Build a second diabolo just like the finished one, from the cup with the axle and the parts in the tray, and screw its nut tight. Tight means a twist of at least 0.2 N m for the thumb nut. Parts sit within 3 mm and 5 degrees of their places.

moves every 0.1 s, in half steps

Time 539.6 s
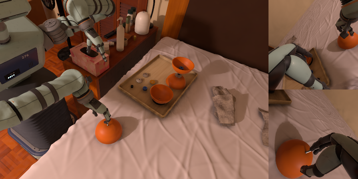C547 R478649344499600500588501452040t513513604i518565605m504566605e405596301 L468608398500600500415500553060t513510603i513413604m505463562e470586478

hold
Ri499500500
R498498499
hold
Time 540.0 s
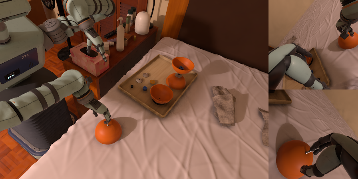C547 R479650344499600500588501452039t513513604i518565605m504565605e405596301 L468608398500600500415500553060t513510603i513413604m505463562e470586478

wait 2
Rt500497500i500504501m500497499
Rt500490501i499511502m500484490
Rt500482500i499519500m501473474
Rt500480499i498517499m502475465
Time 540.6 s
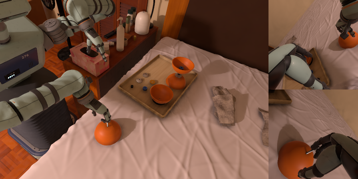C547 R479650344499600500588501452047t513502605i517578606m504545589e405596301 L468608398500600500415500553060t513510603i513413604m505463562e470586478

Rt500484498i498515497m502485470
Ri496507498
Rm500499491
hold
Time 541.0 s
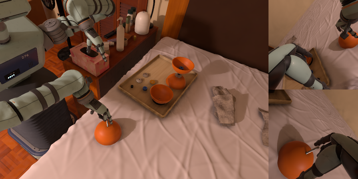C547 R479650344499600500588501452060t513489603i513589604m505536565e405596301 L468608398500600500415500553060t513510603i513413604m505463562e470586478

R497494500
R496480499
R496462499
R496450502
